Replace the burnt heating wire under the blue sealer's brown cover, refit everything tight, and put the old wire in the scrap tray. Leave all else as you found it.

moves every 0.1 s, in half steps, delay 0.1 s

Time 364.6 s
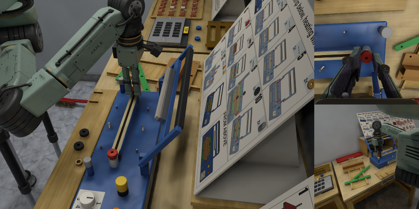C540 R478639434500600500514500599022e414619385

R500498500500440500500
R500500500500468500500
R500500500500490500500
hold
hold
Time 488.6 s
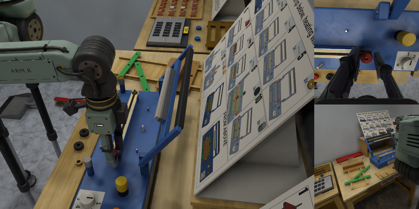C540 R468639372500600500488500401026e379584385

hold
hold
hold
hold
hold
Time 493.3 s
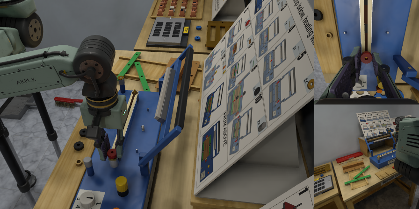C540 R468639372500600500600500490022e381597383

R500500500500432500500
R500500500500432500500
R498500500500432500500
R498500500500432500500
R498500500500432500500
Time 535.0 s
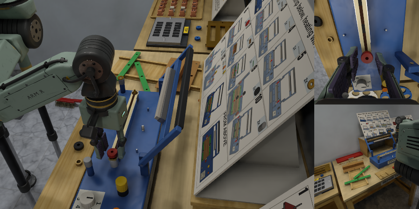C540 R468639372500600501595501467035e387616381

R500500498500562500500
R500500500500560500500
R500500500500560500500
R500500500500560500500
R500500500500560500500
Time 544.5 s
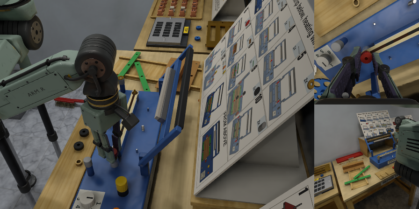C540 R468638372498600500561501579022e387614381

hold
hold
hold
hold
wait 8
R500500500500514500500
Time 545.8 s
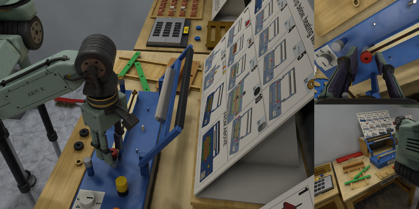C540 R468638372498600500561501579036e387614381

R500500500500538500500
R500500500500556500500
R500500500500562500500
R500500500500560500500
R500500500500560500500
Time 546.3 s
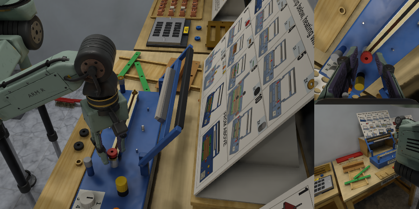C540 R468638372499600501588501547035e387615381

R500500500500562500500
R500500500500562500500
R498500498500560500500
R498500500500562500500
R500500500500560500500
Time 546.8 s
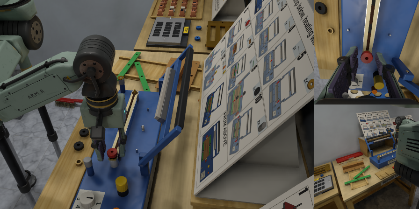C540 R468638372499600501600501491036e388616381

R502500500500560500500
R500500500500560500500
R500500500500560500500
R500500500502562500500
R500500500502560500500
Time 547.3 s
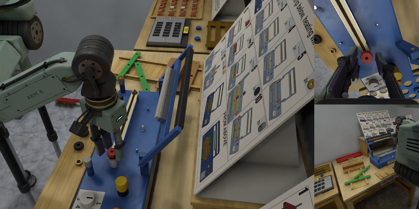C540 R468638372500600501578501438036e387617381

R500500500500560500500
R500500500500560500500
R500500500500562500500
R500500500500560500500
R500500500500560500500
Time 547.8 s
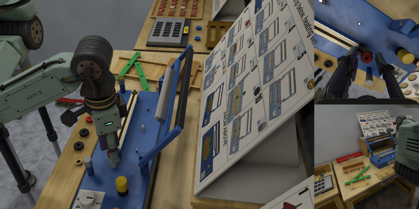C540 R468638372501600502531501405036e387617381

R500500500500560500500
R500500500500560500500
R500500500500560500500
R500500500500560500500
R500500500500560500500
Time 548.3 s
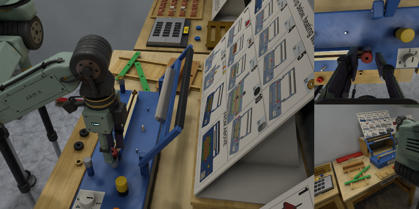C540 R468638372502600501474501403035e387618382

R500500500500562500500
R500500500500546500500
R498500500502522500500
hold
R500500500500500500500
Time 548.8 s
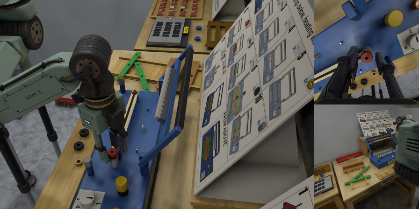C540 R468638372502600501439502421036e387618382

hold
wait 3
R500500500500500500464
hold
hold
hold
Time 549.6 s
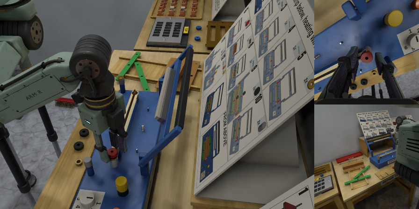C540 R468638372502600500439502421032e387618382

hold
hold
R502500500
hold
hold
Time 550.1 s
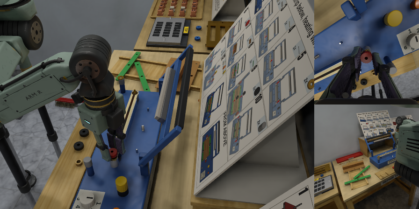C540 R468638372502600500439501421023e387618382

hold
R500500500
hold
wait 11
R500500500500482500500
R500500500500450500500
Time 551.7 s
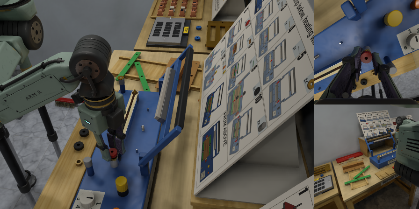C540 R468638372502600501440502420022e387618382

R500500500500428500500
R500500500500424500500
R500500500500422500500
R500500500500420500500
R500500500498420500500
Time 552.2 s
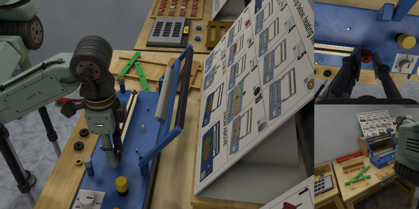C540 R468638372501600502504502400022e387618382

R502500500498420500500
R502500500500422500500
R500500500500424500500
R500500500500422500500
R500500500500420500500
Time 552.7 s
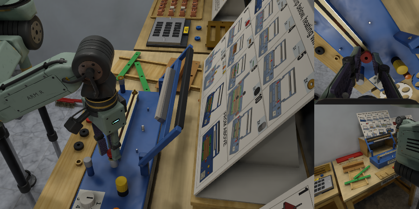C540 R468638372500600502571501429022e388617381

R500500500500422500500
R500500500500422500500
R500500500500420498500
R500500500500422500500
R500500500500420500500
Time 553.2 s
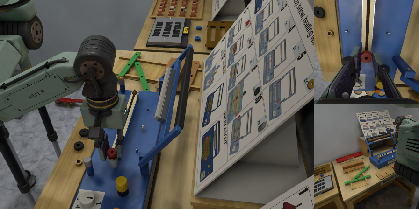C540 R468638372499600502600501497022e388616381

R500500502500422498500
R500500502500422500500
R500500500500422500500
R500500500500422498500
R500500500500440500500
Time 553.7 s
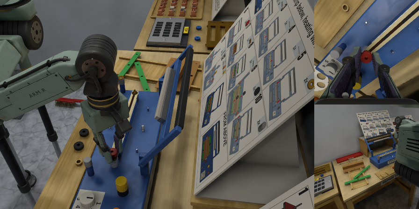C540 R468638372498600500576501566022e388615381

R500500500500470500500
hold
hold
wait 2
R500498500e498492500
hold
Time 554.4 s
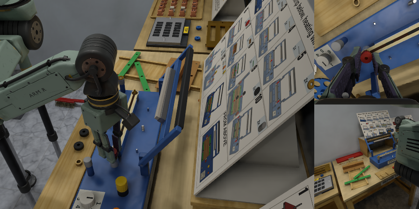C540 R468638372498600500561501580022e388615381

R500500500
hold
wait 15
R500500500500500500515
R500500500500500500513
hold
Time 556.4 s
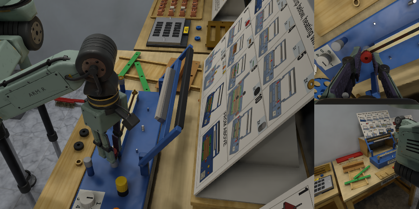C540 R468638372498600500561501579023e388614381

hold
hold
hold
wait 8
R500500500500528500497
R502500500500558500500e475428503
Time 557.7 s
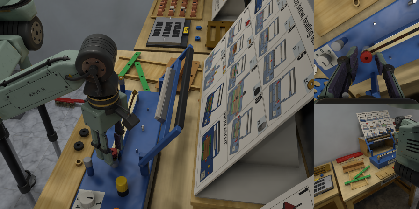C540 R468638372498600500563501578035e388614381

R502500500500572500500e459384507
R496496499500582500500e466382515
R498500500500586498500e478418516
R498500498500592498500
R500498500500594498500e494478507
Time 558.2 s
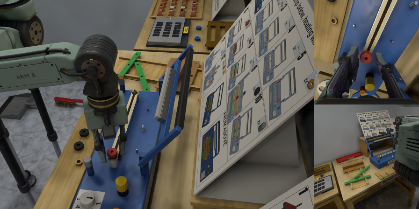C540 R468639372498600501599501514032e381592384

R500500500500594500500
R500500500500598500500e494476507
R500500500500598500500
R500498500500596500500
R500500500500594500500
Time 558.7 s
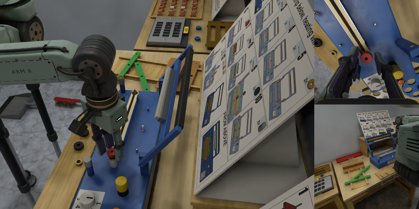C540 R468638372500600501572501431032e380586386

R500500500500590500500
R500500500500584500500
R500500500500576500500e496480507
R500500500500568500500
R500500500500540498500
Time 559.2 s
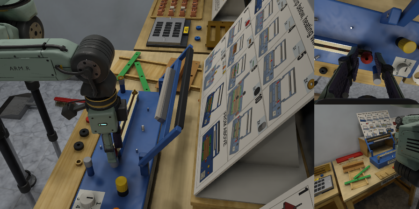C540 R468638372501600501500501400032e379583387

hold
hold
hold
R500500500500500500467
hold
hold
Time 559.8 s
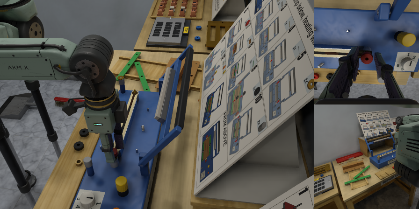C540 R468638372502600501489501401030e378582387

hold
hold
hold
hold
R500500500
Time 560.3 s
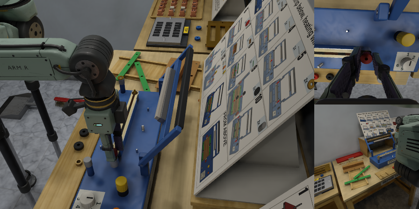C540 R468638372502600501489501401023e378582387

hold
hold
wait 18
R500500500500500500514
hold
hold
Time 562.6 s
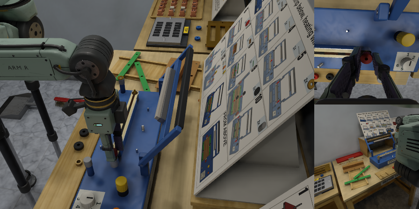C540 R468639372502600501489501401025e378582387

hold
hold
hold
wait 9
Re500532490
Re504562480
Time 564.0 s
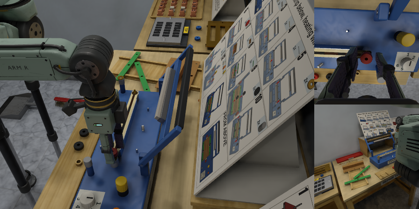C540 R468638372502600501489501401037e378582387

Re507572479
Re512572482
Re515572487
Re521570490
Re524570493
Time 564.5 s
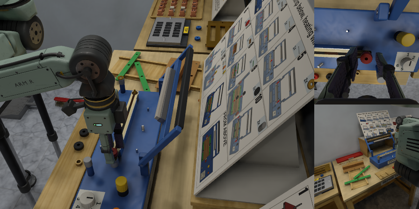C540 R468638372502600501489501401037e381601382

Re524558495
hold
hold
hold
hold
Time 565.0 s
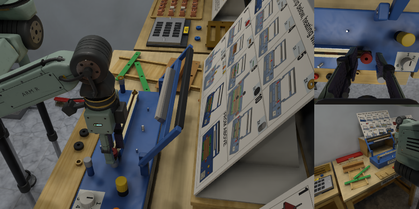C540 R468639372502600501489501401037e384612381

R500500500500504500500
R500500500500516500500
R500500500500528500500
R500500500500526500500
R500500500500512500500
R500500500500504500500
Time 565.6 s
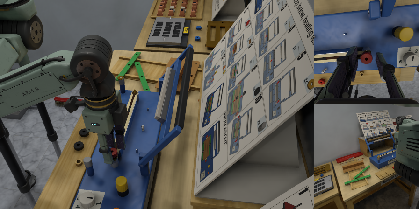C540 R468639372502600501473501404037e384612381

hold
hold
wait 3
R500500500500500500463
hold
hold
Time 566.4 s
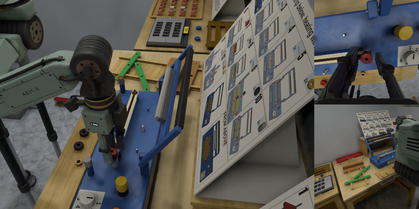C540 R468639372502600501472501404033e384612381

hold
hold
hold
hold
hold
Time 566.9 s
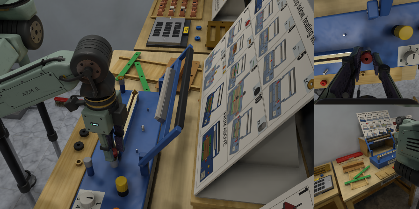C540 R468639372502600501472501404023e384612381

hold
hold
hold
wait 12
R500500500500488500500
R500500500500462500500
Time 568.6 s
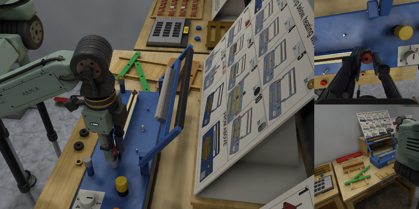C540 R468639372502600500473501404023e384612381

R500500500500440500500
R500500498500432500500
R500500498500430500500
R500500500500430500500
R500500500498430500500
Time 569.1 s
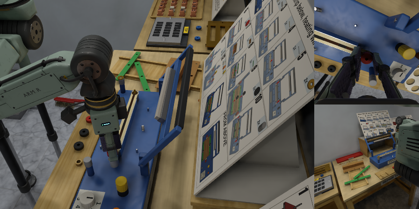C540 R468639372502600501530501404023e385614381

R498500500498430498500
R498500500498430498500
R500500500498430500500
R500500500498430500500
R500500500498430500500
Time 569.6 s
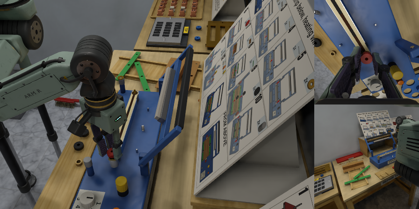C540 R468638372501600502583500444023e386615381

R500500500498430500500
R500500500498430498500
R500500500498430498500
R500500500498430498500
R500500500500430498500
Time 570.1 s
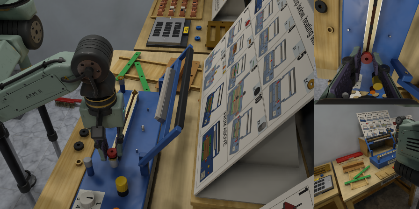C540 R468638372501600501600499507023e387616381

R500500500500430498500
R500500500498432498500
R500500500498430498500
R500500500500430498500
R500500500500442498500
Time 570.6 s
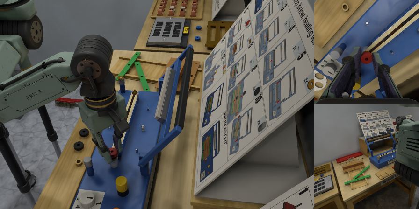C540 R468638372501600501575499567023e387617381

R500500500500468498500
hold
hold
R500500500500500500500
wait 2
R500498500e496488499
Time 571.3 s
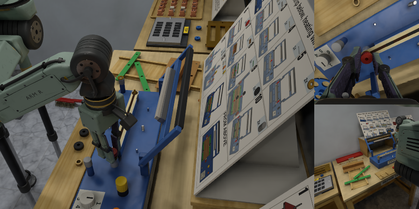C540 R468638372501600501559498580023e387617382

hold
R500500500
hold
hold
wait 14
R500500500500500500515
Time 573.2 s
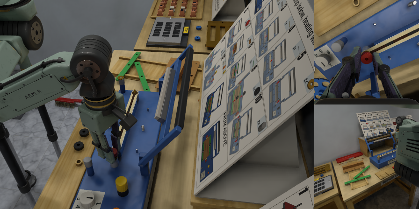C540 R468638372501600501560498580023e386616381

R500500500500500500513
hold
hold
hold
hold
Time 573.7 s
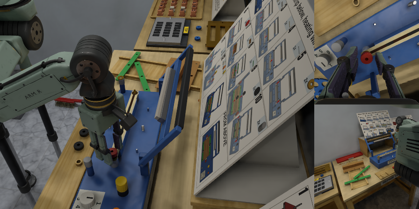C540 R468638372501600501560498580036e386616381

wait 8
R500500500500508500500
R500500500500528500500
R500500500500546500500
R502500500502556500500
R502500500502556500500
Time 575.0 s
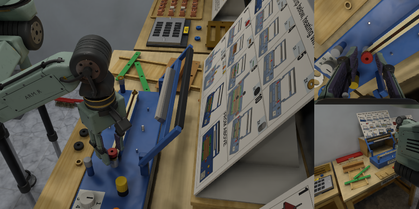C540 R468638372501600501578498563036e386617381

R500500498500556502500
R500500498500554502500
R500500500502554500500
R500502500502554500500
R498500500500556500500
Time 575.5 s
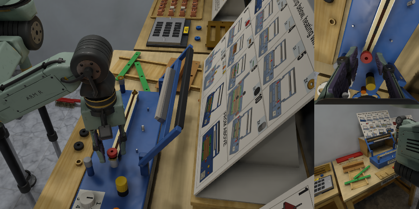C540 R468638372501600502599498515036e387617381

R500500500500556500500
R500500500502556500500
R500500500502556500500
R500500500500556502500
R500500500500554502500
